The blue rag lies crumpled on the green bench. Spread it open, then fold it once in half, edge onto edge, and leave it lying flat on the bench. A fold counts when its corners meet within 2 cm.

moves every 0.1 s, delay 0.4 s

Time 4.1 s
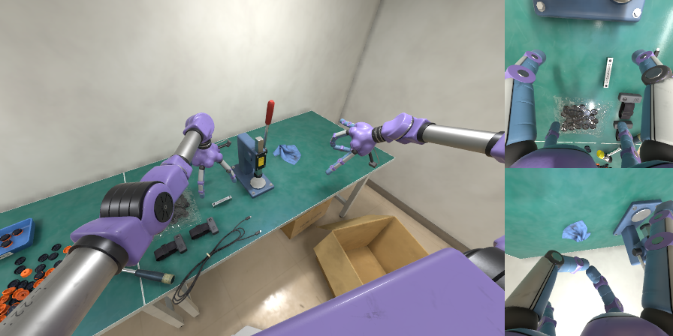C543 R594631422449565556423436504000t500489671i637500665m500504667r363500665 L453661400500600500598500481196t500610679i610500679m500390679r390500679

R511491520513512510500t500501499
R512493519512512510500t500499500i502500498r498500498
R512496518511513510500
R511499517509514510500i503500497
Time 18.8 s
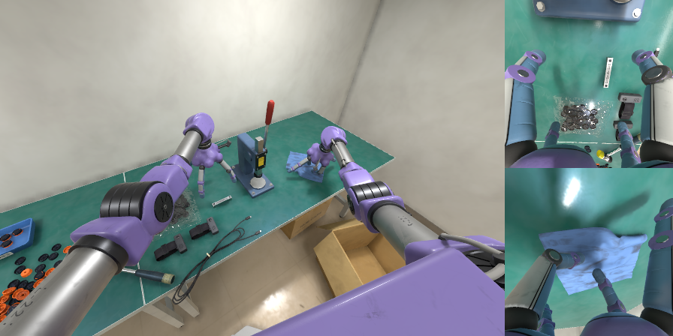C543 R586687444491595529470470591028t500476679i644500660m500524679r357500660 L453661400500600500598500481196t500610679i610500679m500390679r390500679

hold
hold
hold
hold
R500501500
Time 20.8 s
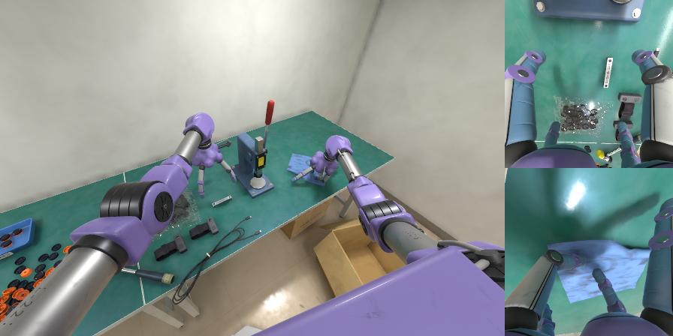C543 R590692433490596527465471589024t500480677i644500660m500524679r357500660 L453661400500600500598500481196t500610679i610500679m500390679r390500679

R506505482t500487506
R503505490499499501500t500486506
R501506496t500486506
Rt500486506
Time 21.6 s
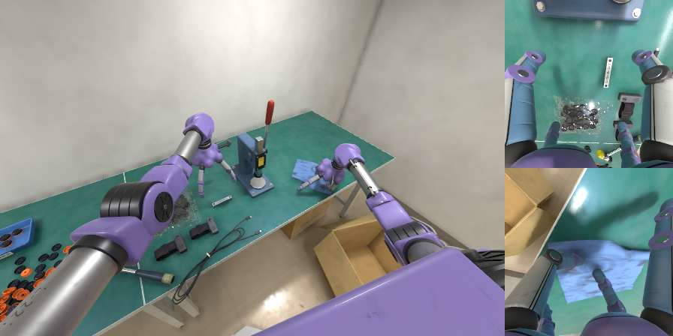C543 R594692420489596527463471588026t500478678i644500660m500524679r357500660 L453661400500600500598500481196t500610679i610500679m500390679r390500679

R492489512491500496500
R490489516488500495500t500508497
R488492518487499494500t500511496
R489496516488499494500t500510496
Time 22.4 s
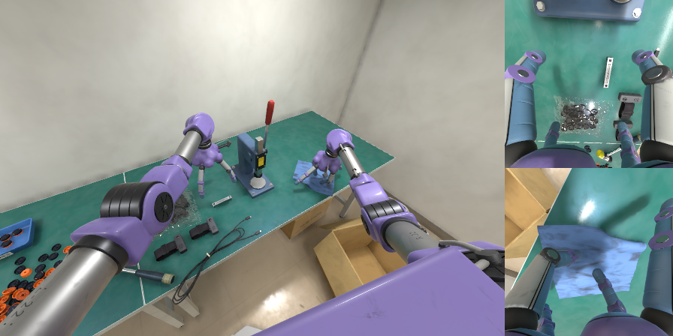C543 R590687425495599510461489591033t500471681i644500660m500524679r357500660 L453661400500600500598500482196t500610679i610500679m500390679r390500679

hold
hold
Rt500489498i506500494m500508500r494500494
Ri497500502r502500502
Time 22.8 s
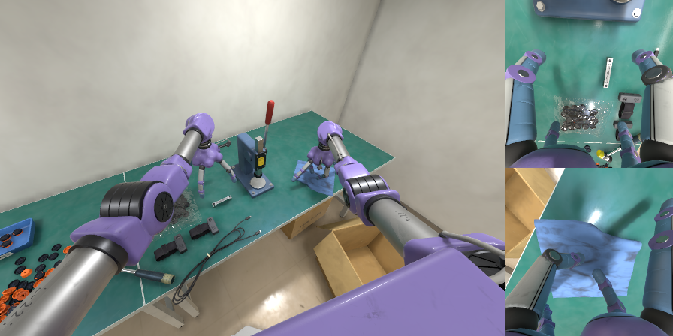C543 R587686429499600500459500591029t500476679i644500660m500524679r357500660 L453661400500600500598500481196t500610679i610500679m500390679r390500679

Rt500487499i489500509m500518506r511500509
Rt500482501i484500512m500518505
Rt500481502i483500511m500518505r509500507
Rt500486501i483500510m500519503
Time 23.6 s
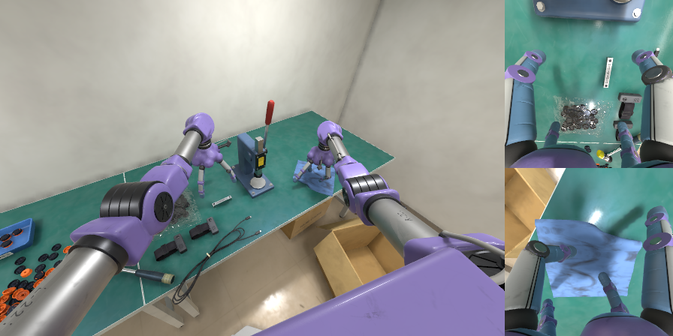C543 R588686429500600500459500591067t500455678i631500670m500542683r365500667 L453661400500600500598500481196t500610679i610500679m500390679r390500679

Ri481500505m500514498
Ri480500504m500514498
Ri507500496m500507497r494500495
Ri494500500m500514497r503500502
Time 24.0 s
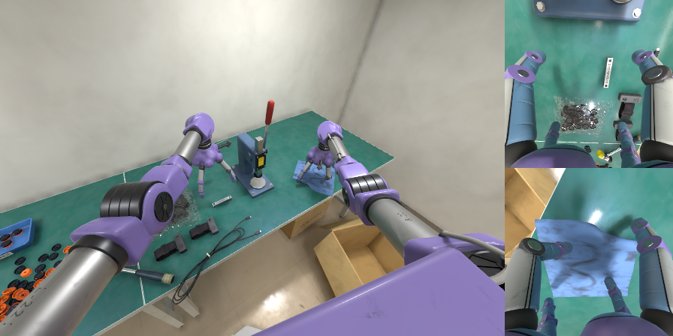C543 R588686429500600500459500591101t500446679i606500682m500566686r368500669 L453661400500600500598500481196t500610679i610500679m500390679r390500679

Ri480500502m500514497r501500500
Ri480500502m500516496r499500499
Ri480500501
Ri485500499r493500496
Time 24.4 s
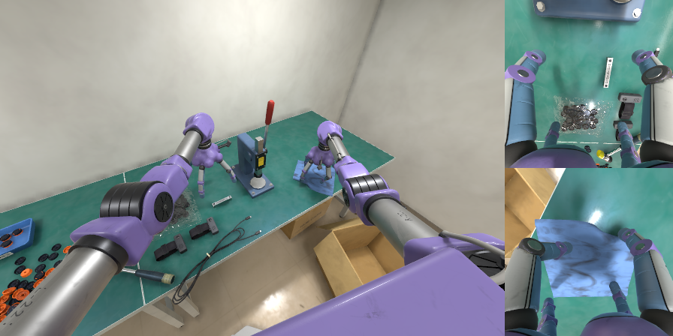C543 R588686429500600500459500591116t500446679i587500686m500582684r367500669 L453661400500600500598500481196t500610679i610500679m500390679r390500679

Rt500501500i486500499
Rt500501500i489500498r497500498
Rt500499500i492500498r506500503
Rt500499500i493500498
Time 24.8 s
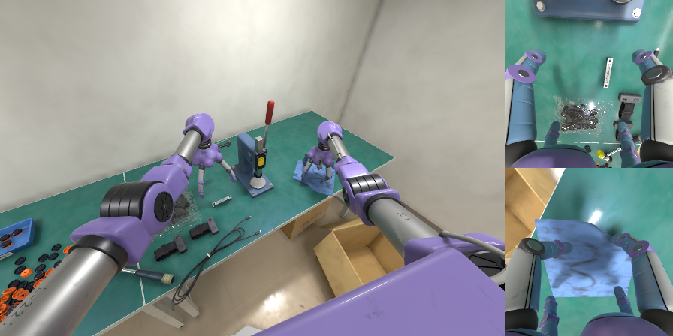C543 R588686429500600500459500591132t500446679i571500687m500597680r372500672 L453661400500600500598500481196t500610679i610500679m500390679r390500679

Ri493500498r505500503
Ri494500497r506500503
Ri495500497r507500503
Ri495500497r501500500
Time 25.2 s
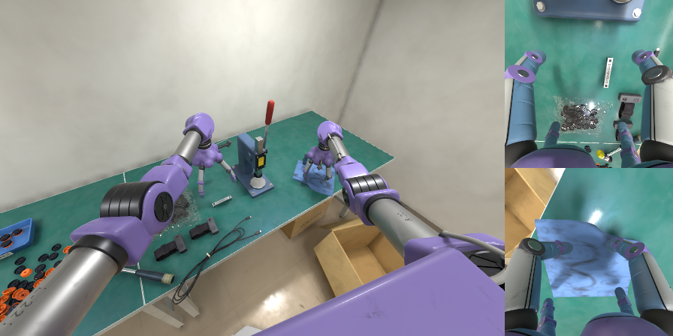C543 R588686429500600500459500591134t500446679i557500686m500599679r367500668 L453661400500600500598500481196t500610679i610500679m500390679r390500679

Ri495500497r505500502
Rr506500502
hold
hold
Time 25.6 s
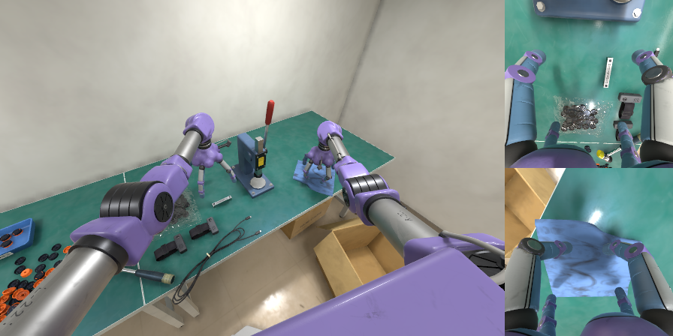C543 R588686429500600500459500591135t500445679i548500683m500599679r376500673 L453661400500600500598500481196t500610679i610500679m500390679r390500679

hold
hold
hold
hold
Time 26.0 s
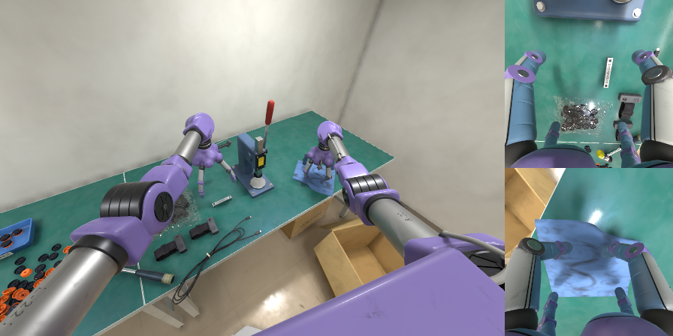C543 R588686429500600500459500591135t500445679i543500679m500599679r385500676 L453661400500600500598500481196t500610679i610500679m500390679r390500679

hold
R501502500500499500500
R503506499500496500500
R506509498500492500500
R508511498501490500500
R509513498501489500500
R509515498500489500500
R508515499500491500500
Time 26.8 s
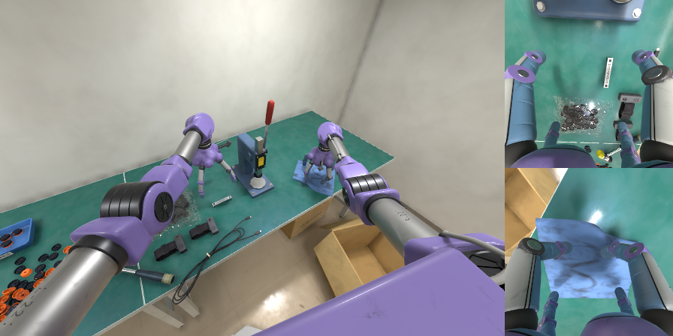C543 R588687428500600499456501590135t500445679i543500679m500599679r385500677 L453661400500600500598500481196t500610679i610500679m500390679r390500679

R506515499501493500500
R505515498501495499500
R503512497500498499500
R502509497i502498502
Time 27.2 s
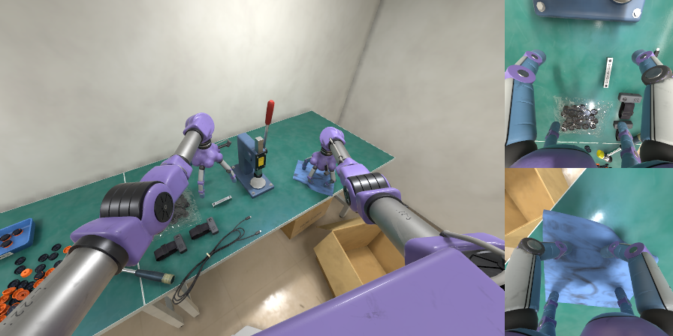C543 R592692428500600500443500582135t500445679i543500679m500599679r385500677 L453661400500600500598500481196t500610679i610500679m500390679r390500679

R502508497
R501508497501498500500i502498501
R501508497501495500500i503498502
R501508497501491499500i502498502
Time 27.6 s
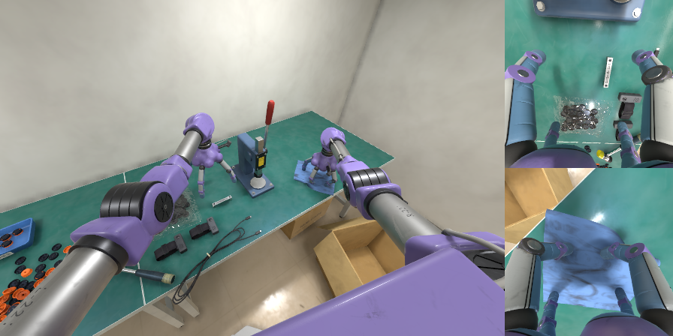C543 R593693428500600499437500578133t500447678i541501678m500600678r385500677 L453661400500600500598500481196t500610679i610500679m500390679r390500679

R500508498501488499500i502498501
R499508497500486500500i503498502
R499507497500485500500
R499507497501484500500i503499501
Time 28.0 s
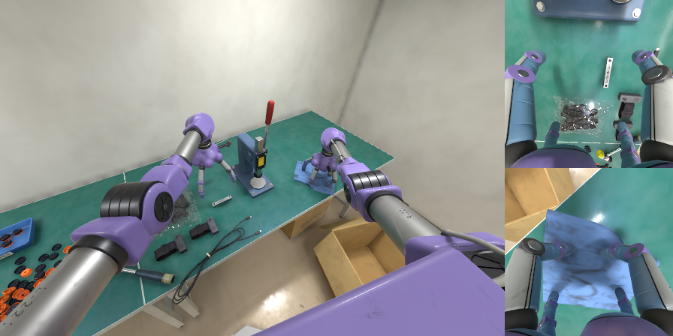C543 R593693428500600500434500575132t500448678i540501678m500600679r385500677 L453661400500600500598500481196t500610679i610500679m500390679r390500679

R499508497501484500500
R499508497500485500500
R499508498500485500500
R500507497500484500500
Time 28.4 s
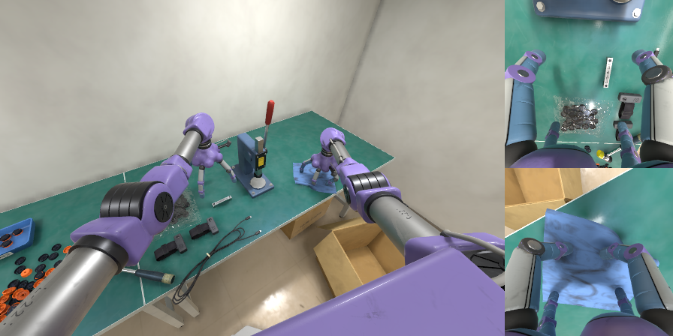C543 R593693427500600499421500562134t500447678i540501678m500600678r385500677 L453661400500600500598500481196t500610679i610500679m500390679r390500679

R500507497500484500500
R500508497500484500500
R500508497500485500500
R500507497500485500500
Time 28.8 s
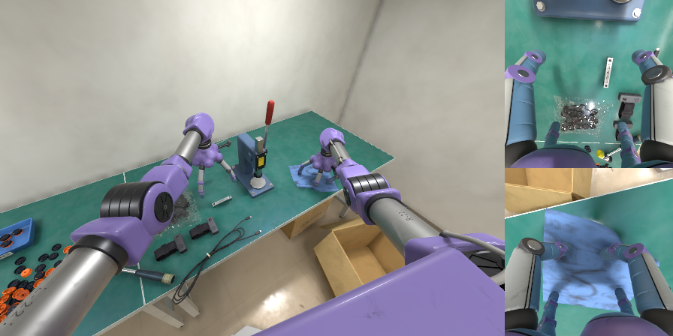C543 R592693427501600500410501543135t500447678i540501678m499601678r385500677 L453661400500600500598500482196t500610679i610500679m500390679r390500679

R501507497500484500500
R501507496500484500500
R501508496500485500500
R501507496500485500500
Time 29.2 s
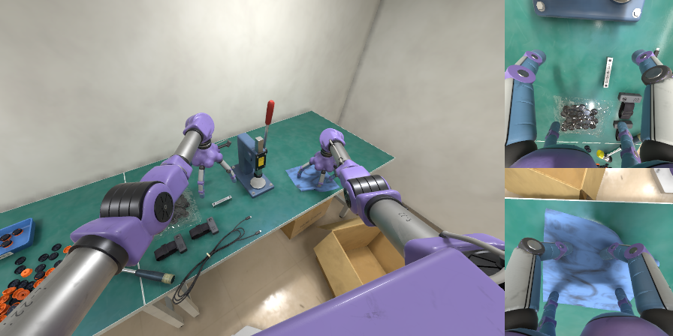C543 R592693427501600500402501518135t500447678i540501678m499601678r385500677 L453661400500600500598500481196t500610679i610500679m500390679r390500679

R502507496500484500500
R502507495500484500500
R503507493500484500500
R503508492500484500500
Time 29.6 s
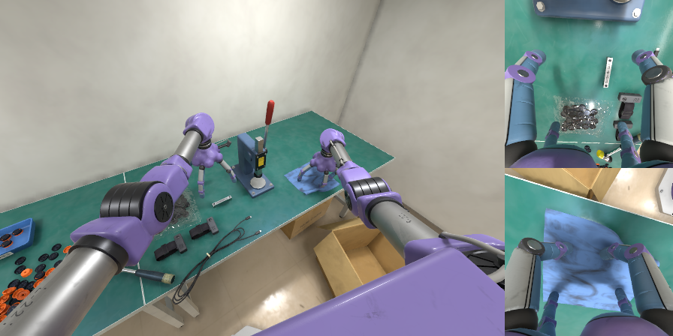C543 R592693427501600500400501499135t500447678i540501677m499601678r385500677 L453661400500600500598500481196t500610679i610500679m500390679r390500679

R505508492499485500500
R506508490499485500500
R508507488500486500500
R511507486500488500500
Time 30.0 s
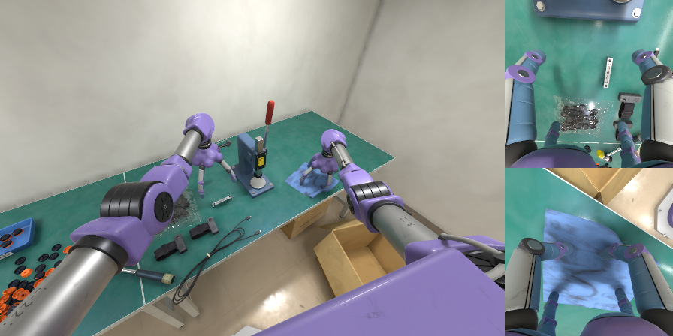C543 R593693425501600501404501473135t500447678i540501677m499601678r385500677 L453661400500600500598500481196t500610679i610500679m500390679r390500679

R513508485499492500500
R510508488499495500500
hold
R502508495
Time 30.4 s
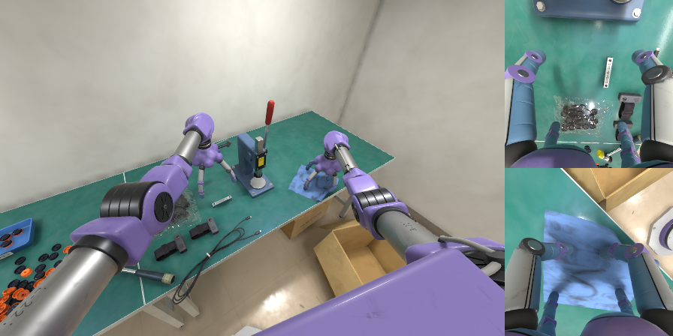C543 R595693422500600501411501455134t500448678i539501677m499601678r385500677 L453661400500600500598500481196t500610679i610500679m500390679r390500679

hold
hold
hold
R501507495
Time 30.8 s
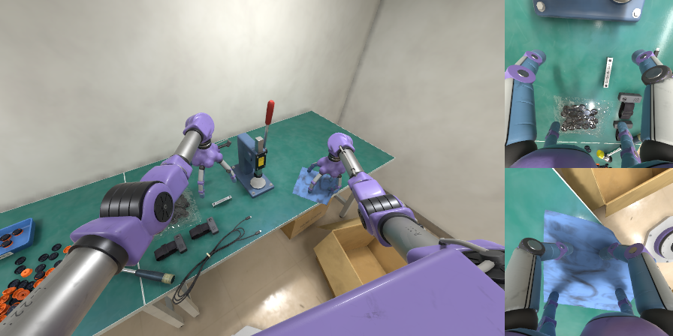C543 R599693419500600501415501448135t500447678i539501677m499602678r385500677 L453661400500600500598500481196t500610679i610500679m500390679r390500679

R505507490
R508507486
R508507484
R507507486
R505507490
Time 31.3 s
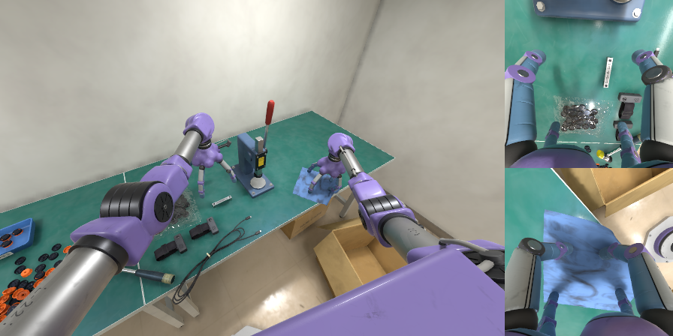C543 R599693418501600501415501448135t500447678i539500677m499602678r385500677 L453661400500600500598500481196t500610679i610500679m500390679r390500679

hold
hold
R500506497
hold
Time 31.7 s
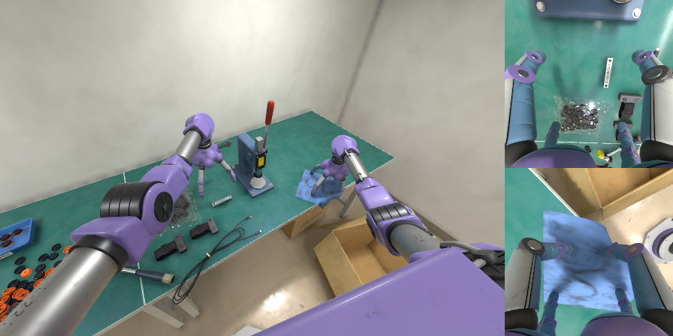C543 R602693414501600501415501448136t500447678i539500677m499602678r385500677 L453661400500600500598500481196t500610679i610500679m500390679r390500679

hold
hold
hold
hold
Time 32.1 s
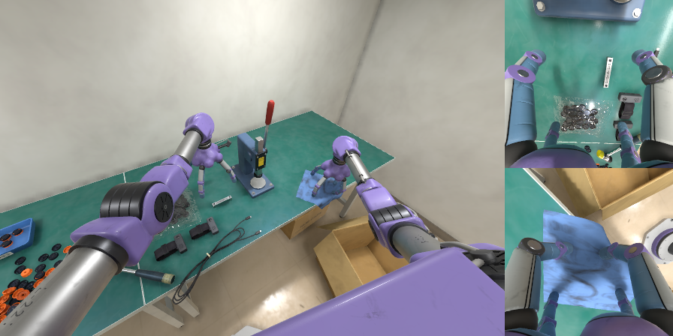C543 R603693413501600501415501448135t500447678i539500677m499602678r385500677 L453661400500600500598500482196t500610679i610500679m500390679r390500679

hold
hold
hold
hold
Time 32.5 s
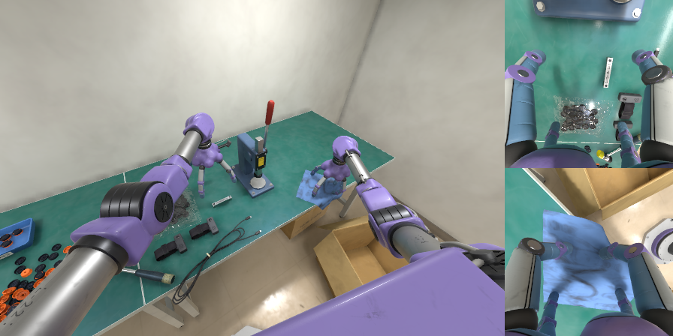C543 R603693413501600500415501448135t500446678i540500677m499601678r385500677 L453661400500600500598500481196t500610679i610500679m500390679r390500679

hold
hold
hold
hold
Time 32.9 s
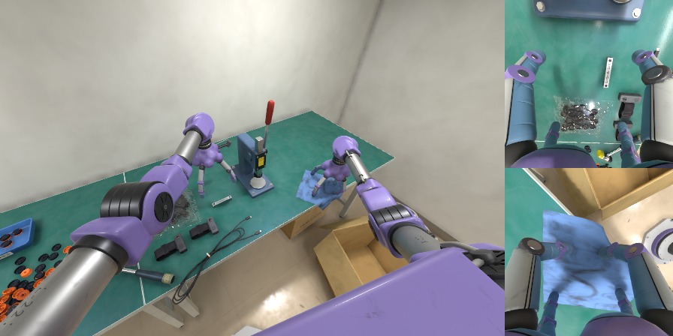C543 R603693413501600500415501448135t500446678i540500677m499601678r385500677 L453661400500600500598500481196t500610679i610500679m500390679r390500679

hold
hold
R499506499
R494506506499502501500
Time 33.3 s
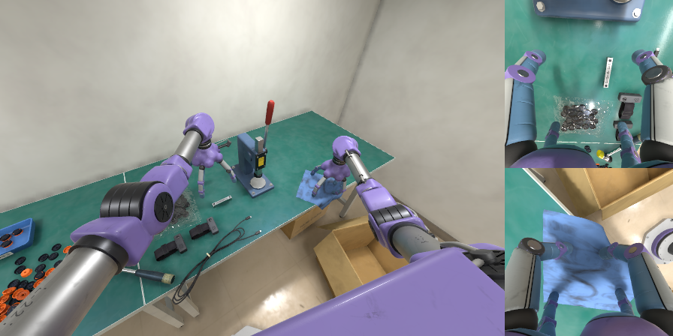C543 R603693413501600500415501448135t500446678i540500677m499601678r385500677 L453661400500600500598500481196t500610679i610500679m500390679r390500679

R487506513499505501500
R481506515499508501500
R479506512500510501500
R482506508500511501500
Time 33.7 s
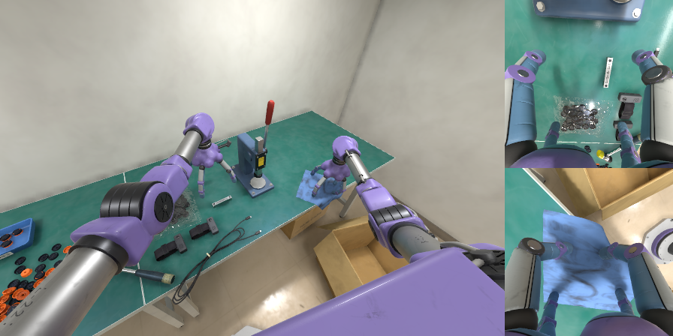C543 R602693413501600500415501448135t500446678i540500678m499601678r385500677 L453661400500600500598500481196t500610679i610500679m500390679r390500679

R485506504500511501500
R487506502500512501500
R489506501500512501500
R490506501499512501500
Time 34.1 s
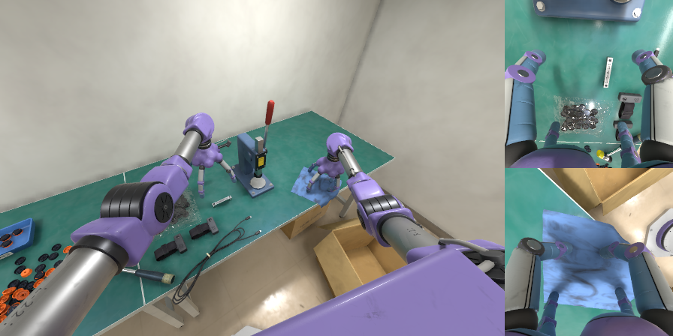C543 R598693418501600499411500455135t500446678i542500678m500600678r385500677 L453661400500600500598500482196t500610679i610500679m500390679r390500679

R490506500499512501500
R490506499500512501500
R491506498500512501500
R492506497500512501500
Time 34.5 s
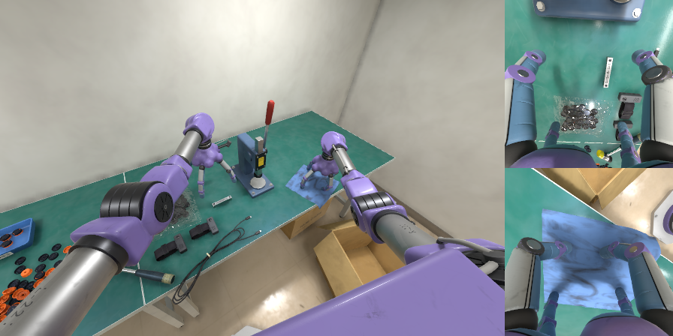C543 R592693421501600500404501473136t500445679i542499678m501600678r385500677 L453661400500600500598500481196t500610679i610500679m500390679r390500679

R492506496500512501500
R493506494500512501500
R494506494500512501500
R494506493499512501500
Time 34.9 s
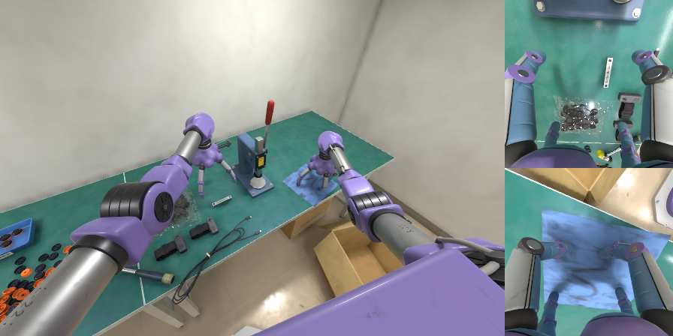C543 R589693421501600499401501487136t500445679i541499678m501600678r385500677 L453661400500600500598500481196t500610679i610500679m500390679r390500679

R494506492499512501500
R494506491500512501500
R495506491500512501500
R496506491499512501500
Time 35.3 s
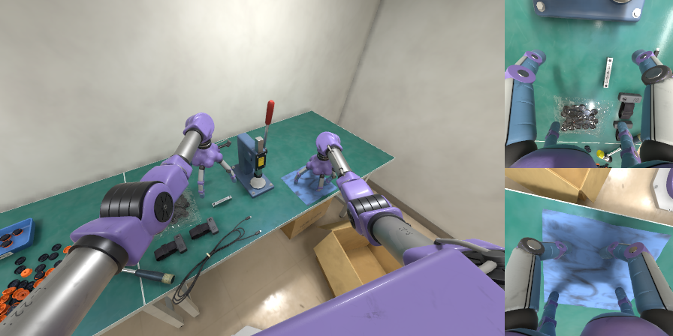C543 R586693420501600500400501506135t500445679i541499678m500600678r385500677 L453661400500600500598500481196t500610679i610500679m500390679r390500679

R496506491499512501500
R497506490500512501500
R498506489500512501500
R499506490499510501500
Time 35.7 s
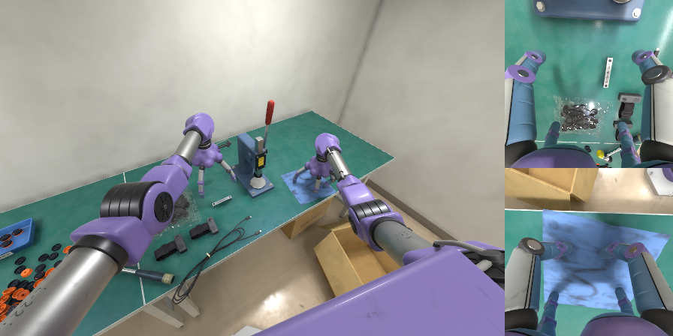C543 R584693417501600500403501523135t500446678i540499678m500600678r385500677 L453661400500600500598500481196t500610679i610500679m500390679r390500679

R499506491499508501500
hold
hold
hold
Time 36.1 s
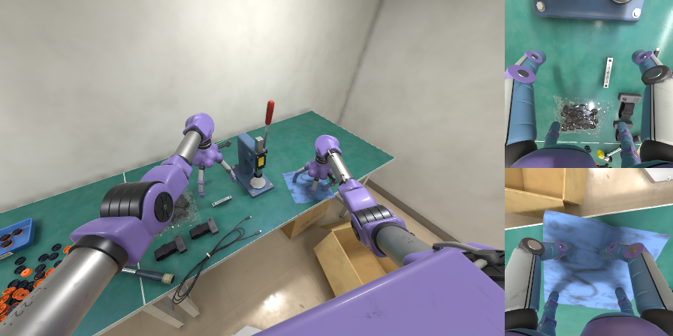C543 R583693415501600500407501537134t500446678i540500678m500600678r385500677 L453661400500600500598500481196t500610679i610500679m500390679r390500679

hold
R500497498
R500494496500501500500
R501488497501501500500
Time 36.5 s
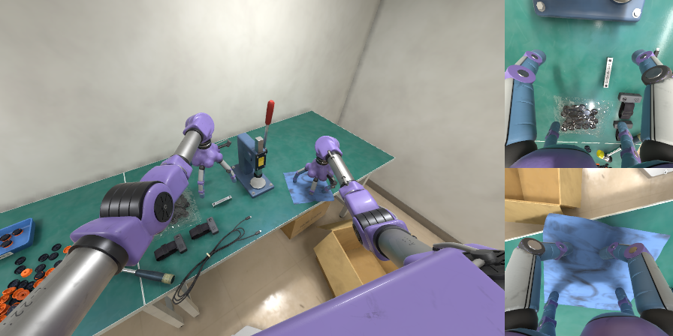C543 R583693412500600499411501545134t500447678i540500678m500601678r385500677 L453661400500600500598500481196t500610679i610500679m500390679r390500679

R501485497
R501489499
hold
hold
hold
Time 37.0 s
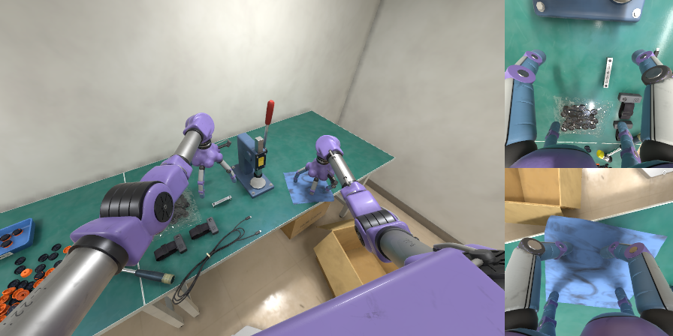C543 R583692411500600499411501546135t500445679i542500679m500600679r385500677 L453661400500600500598500481196t500610679i610500679m500390679r390500679

R504496497502501503500t500502500i517500505m500497500r486500493
R509492494504503506500t500512500i602500480m500487500r469500481
R513490491505503509500i601500478m500487500
R513490491505503510500t500512500m500487500
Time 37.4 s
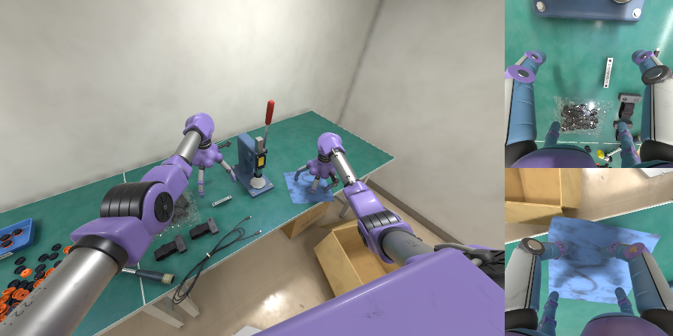C543 R583688411500600500411500546135t500445679i542500679m500600679r385500677 L453661400500600500598500482196t500610679i610500679m500390679r390500679

R514491490505504510500t500512500m500487500
R514492489506504510500t500511500m500487500
R514494489506503510500t500506500m500487500
R514495489506503510500t500503500m500487500
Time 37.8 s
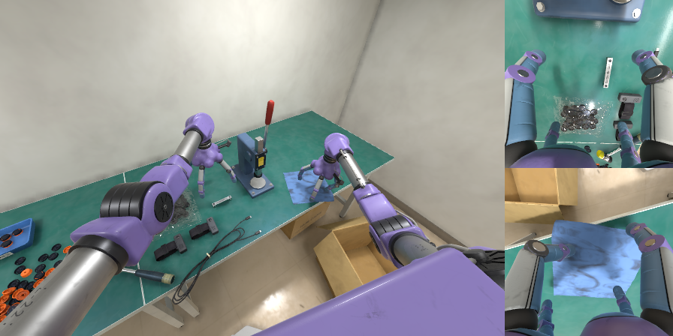C543 R586686409495600504413494548121t500452679i600500682m500592679r365500666 L453661400500600500598500481196t500610679i610500679m500390679r390500679

R514497489507503510500m500488500
R514498488507503510500m500488500
R514500487508503510500m500488500
R514502486508504509500m500488500
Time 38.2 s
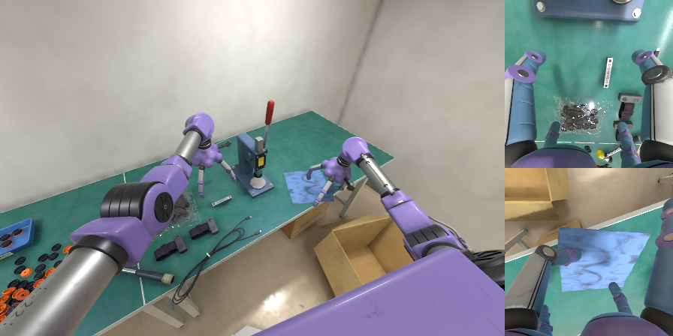C543 R592682405480597514418476552088t500467679i645500658m500575679r355500658 L453661400500600500598500482196t500610679i610500679m500390679r390500679

R515506485508503509500m500488500
R515508485509502508500m500488500
R515512484509503508500m500489500
R514514484509503508500m500488500
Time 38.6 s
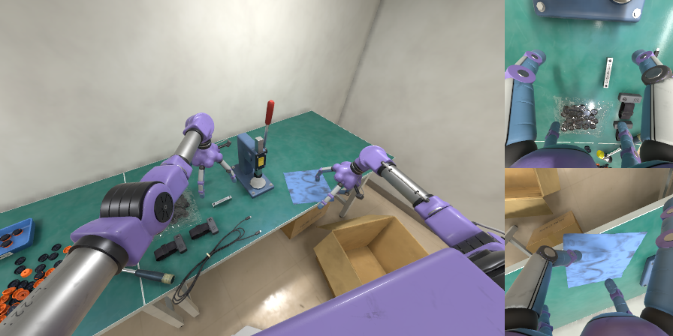C543 R597681400469592525425460552073t500468679i646500658m500560679r355500658 L453661400500600500598500481196t500610679i610500679m500390679r390500679

R512518488509503507500m500488500
R510520492509503507500m500489500
R506521495508503506500t500507497i498500502m500492497r502500501
R503521498506503505500t500500499i501500500m500497500r499500500
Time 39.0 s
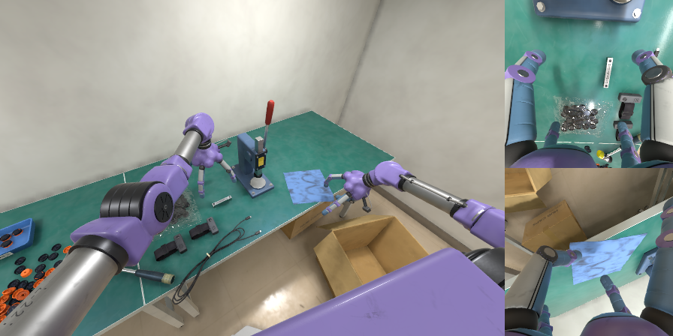C543 R603684394460584538432446549058t500468679i646500658m500546679r355500658 L453661400500600500598500481196t500610679i610500679m500390679r390500679

R500514499504501503500t500505498i498500501m500492497r501500501
R500506499t500510496i495500504m500483493r504500504
Rt500497501i500500499m500500501r499500500
hold
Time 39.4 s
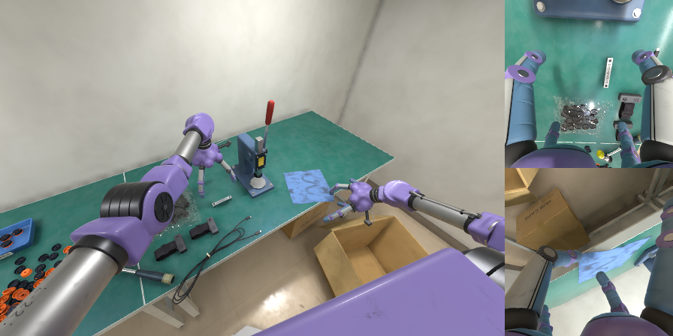C543 R606691391455575548439434545047t500468679i646500658m500535679r355500658 L453661400500600500598500481196t500610679i610500679m500390679r390500679

Rt500487504i505500495m500514505
R499502501500501501500t500492502i505500496m500509502
R499503502500502501500
R499504502t500498500m500503500
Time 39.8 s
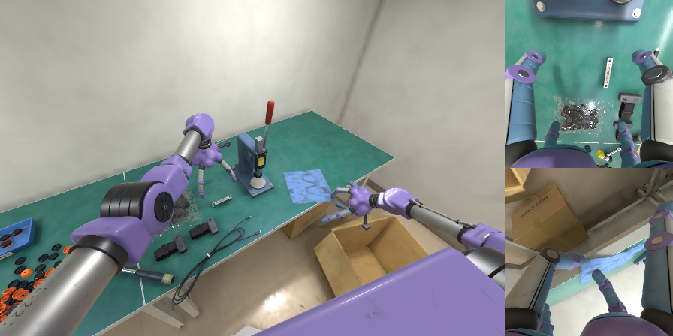C543 R606695391453571552442430542025t500477675i639500664m500522674r357500660 L453661400500600500598500481196t500610679i610500679m500390679r390500679

R499504501501501500500i504500496
R499504501501502501500i503500497
R499504501
Ri505500496
